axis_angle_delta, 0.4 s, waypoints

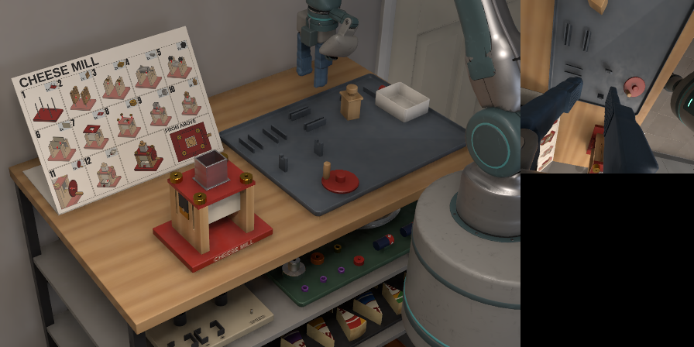R 545 29 205, -1 1 -100, -100 -5 1, 40. Base. Camera -759 1073 1165, 67 -46 -59, -56 -83 1

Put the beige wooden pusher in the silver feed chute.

position: 5.7 -14.6 -3.8; rotation: -0.80 -0.60 -0.01 0.6
base: 0.0 0.0 0.0
